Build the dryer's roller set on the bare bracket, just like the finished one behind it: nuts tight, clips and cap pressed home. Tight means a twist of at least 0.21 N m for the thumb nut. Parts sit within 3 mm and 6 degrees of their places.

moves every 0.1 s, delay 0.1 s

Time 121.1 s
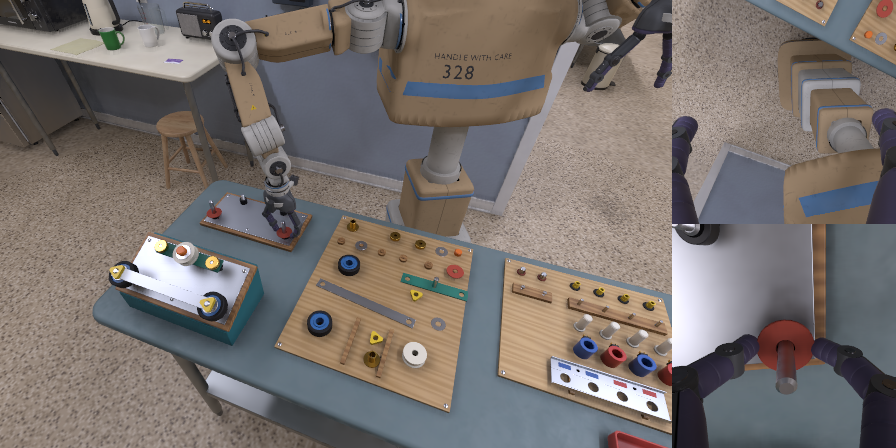C545 R466682423500600500587500451038t500474646i500528647e449573457 L646577423500600500401500489126t500575646i500426647e690510456

hold
hold
hold
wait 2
Rt500504499i500493499
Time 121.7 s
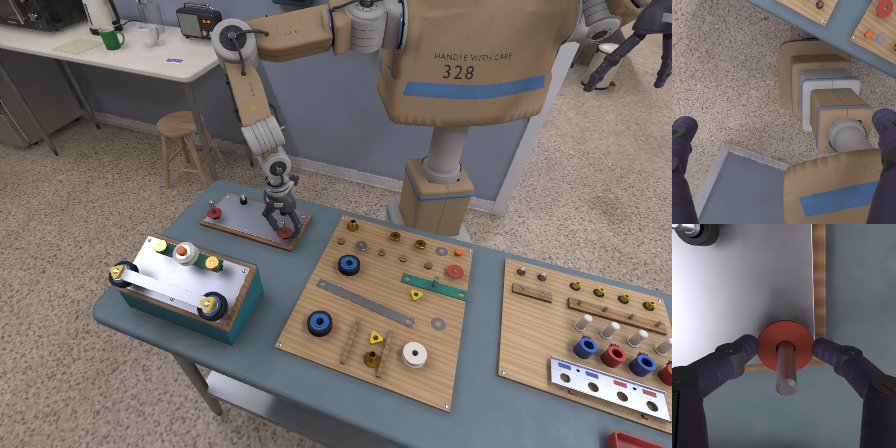C545 R466682423500600500587500451038t500474646i500528647e449573457 L646577423500600500401500489126t500575646i500426647e690510456

Rt500501500i500498500
Rt500498500i500501500
Rt500496500i500503500
Rt500492500i500506500
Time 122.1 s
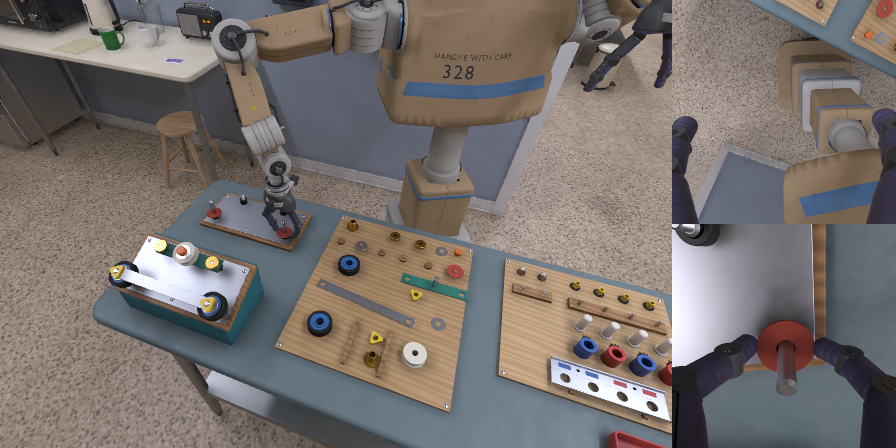C545 R466682423500600500587500451043t500470646i500530647e449573457 L646577423500600500401500489126t500575646i500426647e690510456

Rt500490500i500510500
Ri500507500
Ri500503500
Rt500499500
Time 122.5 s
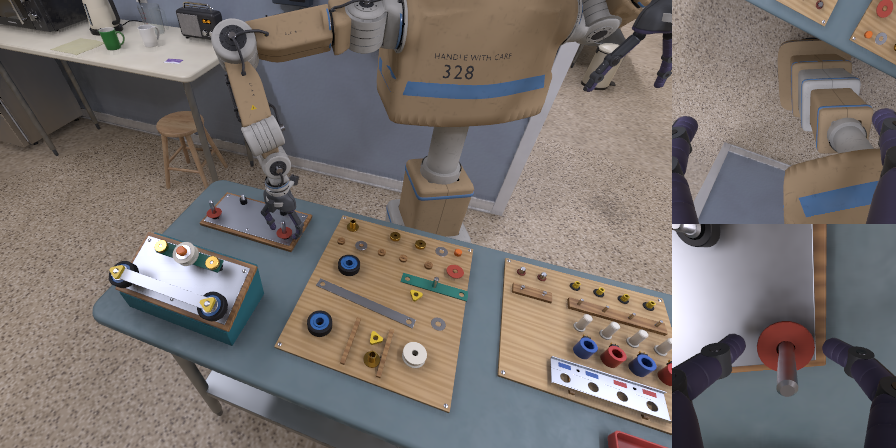C545 R466682423500600500587500451059t500462646i500537647e449573457 L646577423500600500401500489126t500575646i500426647e690510456

hold
R500496501
R500488501
R501480501
R501476502
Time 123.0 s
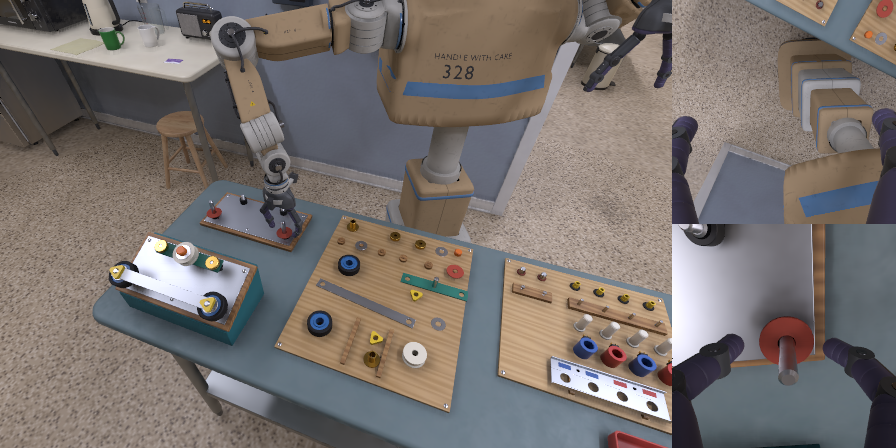C545 R466677423500600500587500451059t500462646i500537647e448572459 L646577423500600500401500489126t500575646i500426647e690510456

R501475502
R501477501
R501481500
R501490500
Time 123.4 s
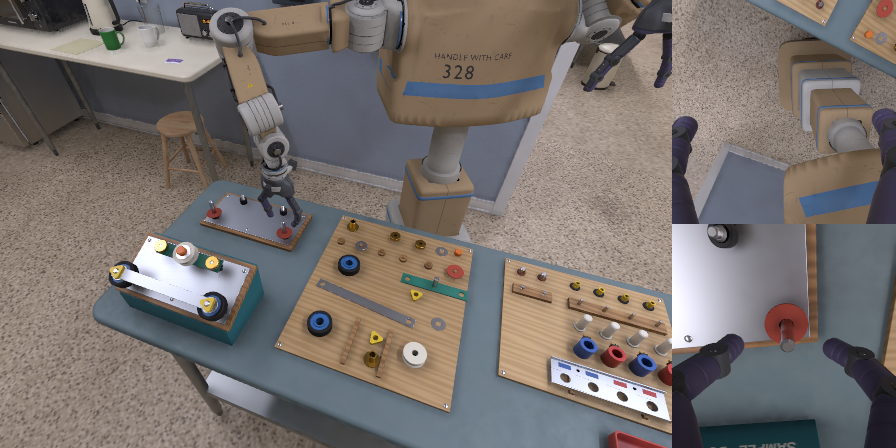C545 R466668423500600500587500451059t500462646i500537647e447569464 L646577423500600500401500489126t500575646i500426647e690510456

hold
hold
hold
R505495503t500503500i500497500
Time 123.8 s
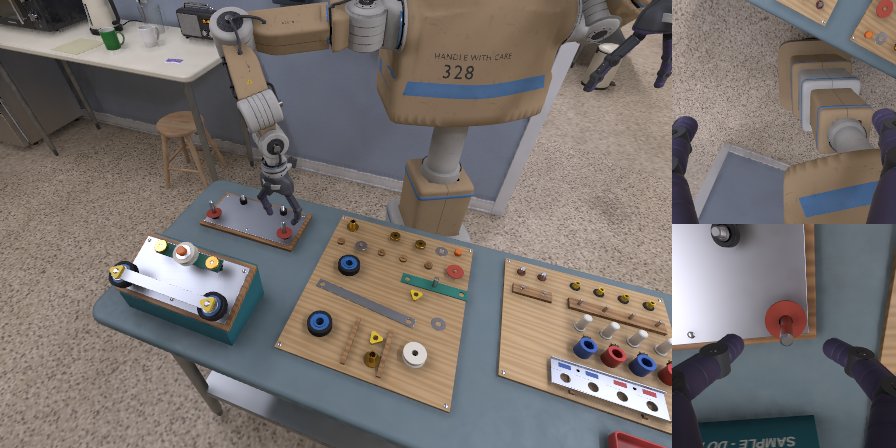C545 R466668423500600500587500451059t500462646i500537647e447569464 L646577423500600500401500489126t500575646i500426647e690510456

R511492504500499500500t500509500i500492500
R519489505500496500500t500504499i500494499
R527487506500492500500t500504500i500496500
R534491508500489500500t500505500i500495500
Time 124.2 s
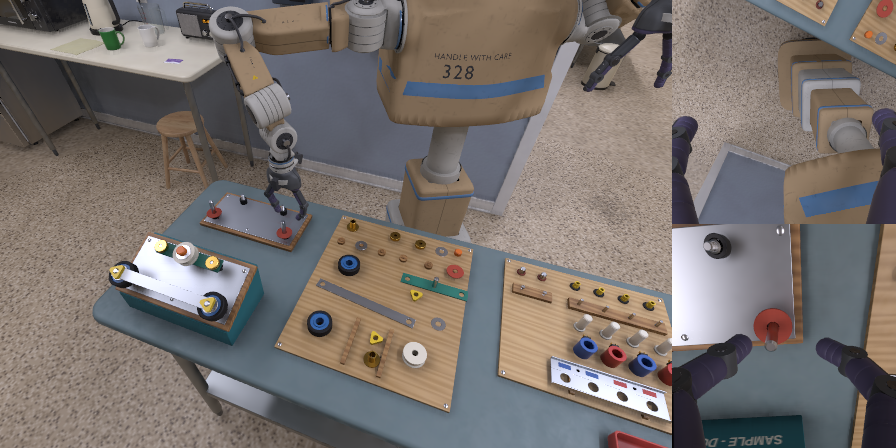C545 R476664425500600500591500459046t500468646i500531647e447569463 L646577423500600500401500489126t500575646i500426647e690510456

R537497510500488500500t500505500i500495500
R539500510500488500500t500501500i500498500
R539502509500489500500t500505499i500493499
R539504509501488499500t500501500i500499500
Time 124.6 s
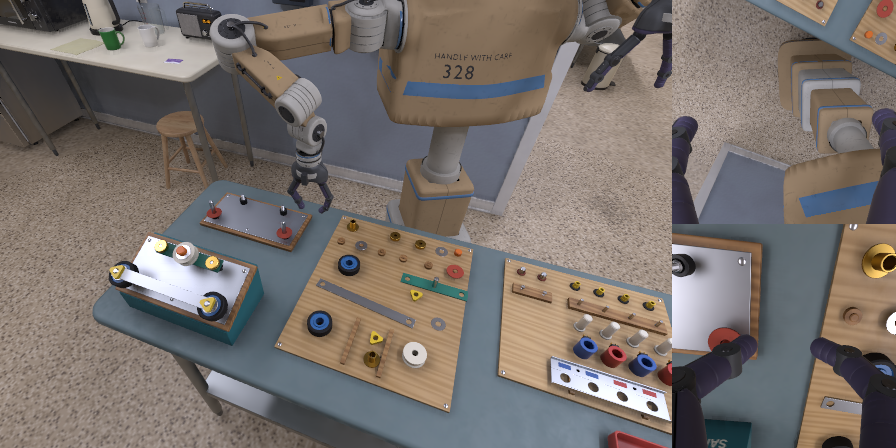C545 R493665428499600499597501476035t500473646i500526646e450572452 L646577423500600500401500489126t500575646i500426647e690510456

R539506509501488499500t500504499i500495499e518509460
R537510509500488500500t500499500i500501500
R534514508500488500500
R531518507500489500500
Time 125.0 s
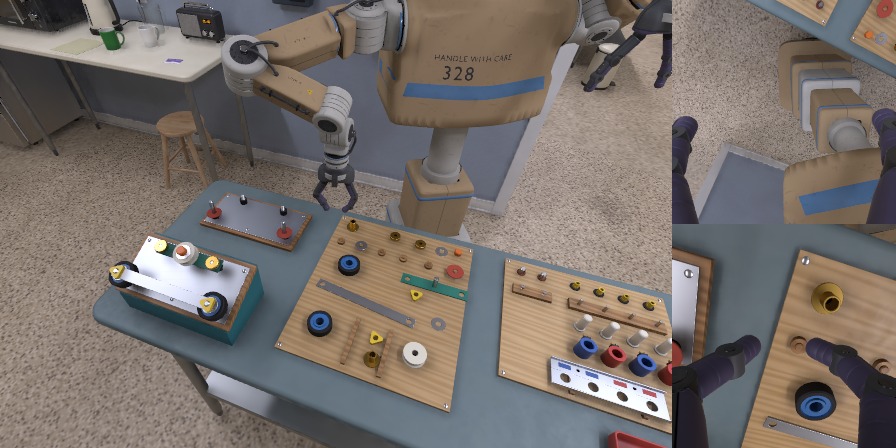C545 R506670431499600500600501492034t500474646i500525646e459577434 L646577423500600500401500489126t500575646i500426647e689510456

R525519506500491499500
R518516505500494499500
R512510504
R506504503
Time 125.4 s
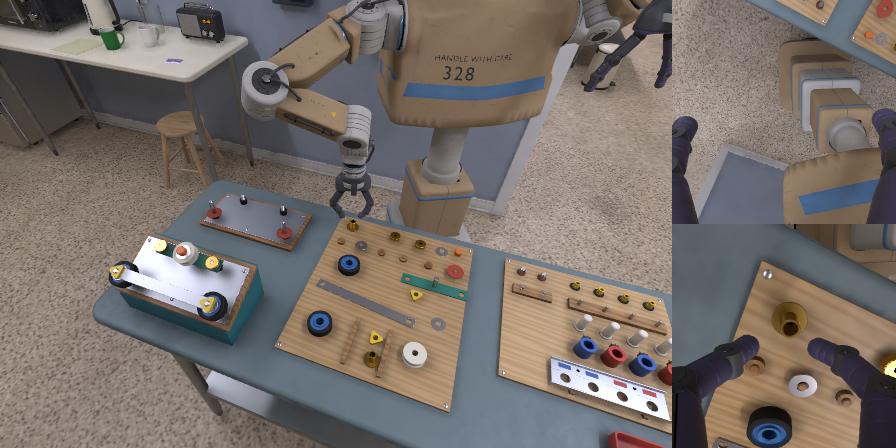C545 R515677433500600500600500502035t500473646i500526646e467584426 L646577423500600500401500489126t500575646i500426647e689510456

hold
hold
hold
hold
hold
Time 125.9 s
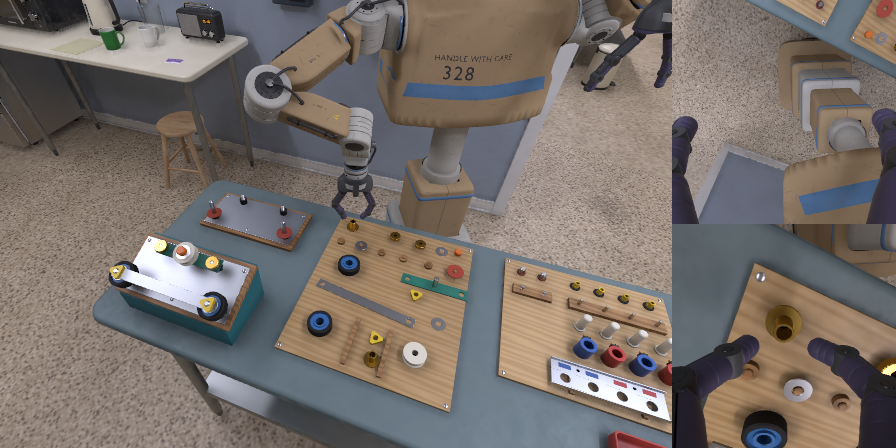C545 R515677433500600500600500501036t500473646i500526646e467585426 L646577423500600500401500489126t500575646i500426647e689510456

R500499500
hold
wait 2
R501501502
R500505503
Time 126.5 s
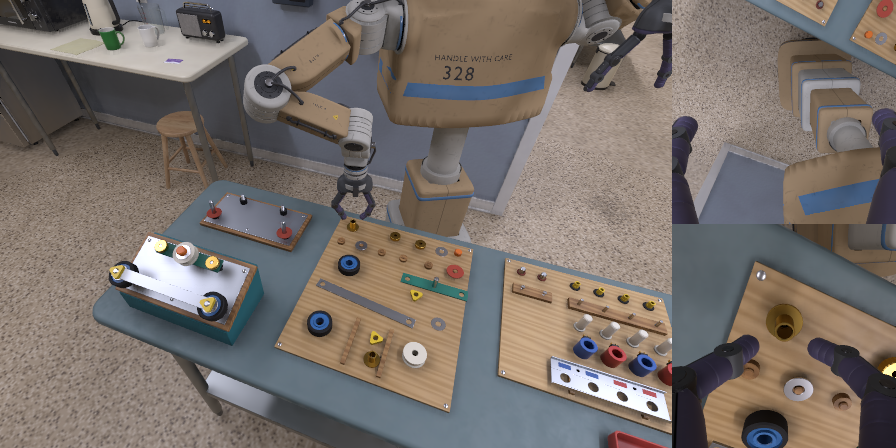C545 R515678433500600500600500501036t500473646i500526646e467585426 L646577423500600500401500489126t500575646i500426647e689510456

R500508502
R500509501
R500510501
R500510502
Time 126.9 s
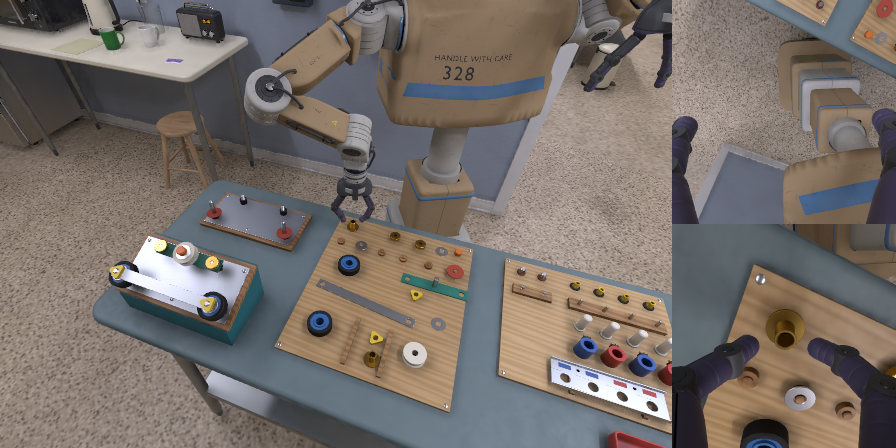C545 R515682433500600500600500501036t500473646i500526646e467588427 L646577423500600500401500489126t500575646i500426647e689510456

R501508501
R501505501
hold
hold
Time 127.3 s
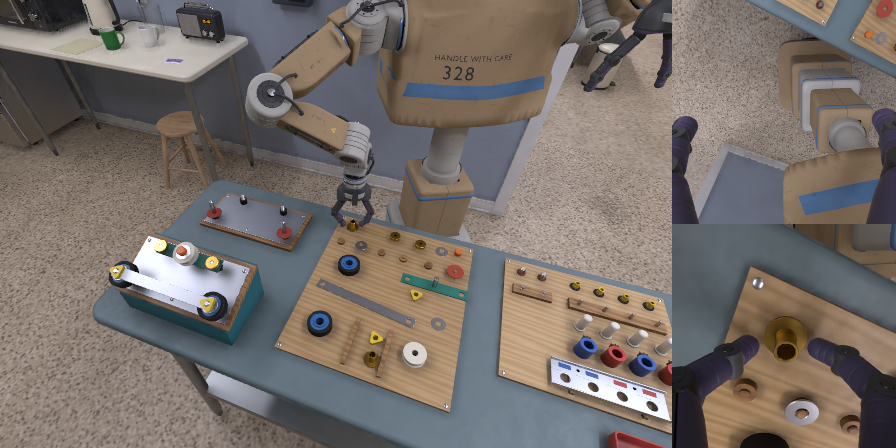C545 R515685433500600500600500501036t500473646i500526646e467589428 L646577423500600500401500489126t500575646i500426647e689510456

hold
Rt500504500i500496500
hold
Rt500504500i500496500
Rt500504500i500496500
Rt500504500i500496500
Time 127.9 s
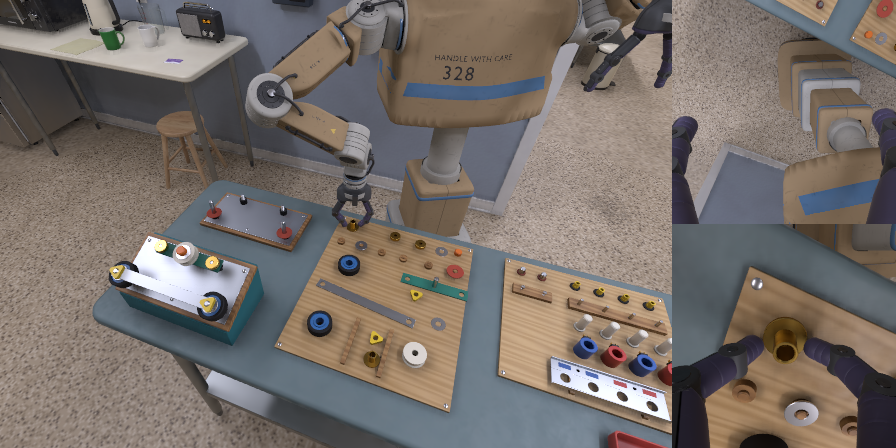C545 R515685433500600500600500501028t500477646i500522646e467589428 L646577423500600500401500489126t500575646i500426647e689510456

Rt500504500i500496500
Rt500504500i500496500
Rt500504500i500496500
R501499501t500504500i500496500
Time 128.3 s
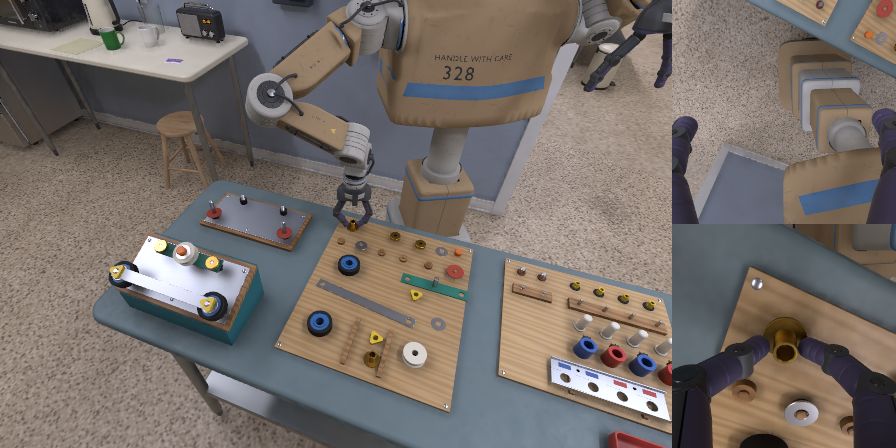C545 R515685433500600500600500501017t500483646i500517646e467589428 L646577423500600500401500489126t500575646i500426647e689510456

Rt500504500i500496500
Rt500501500i500498500
Rt500504498i500492497
Rt500508496i500487494
Rt500510496i500485494
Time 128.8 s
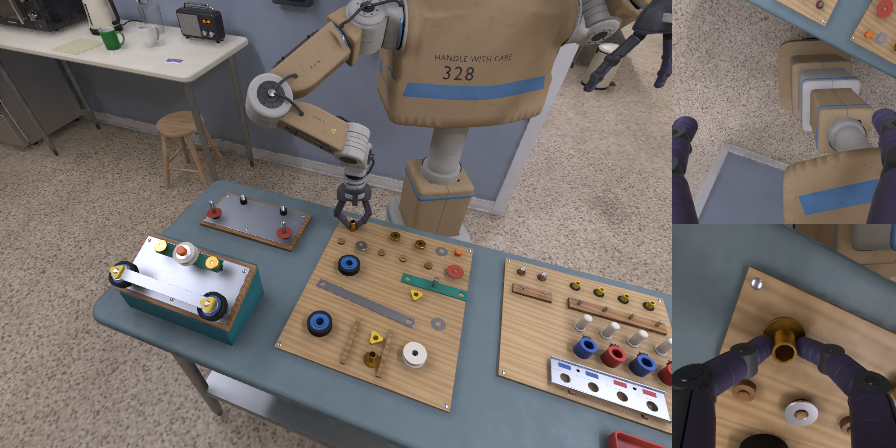C545 R515685433500600500600500501013t500485645i500514646e467589428 L646577423500600500401500489126t500575646i500426647e689510456

Rt500510496i500485494
hold
hold
R501495501
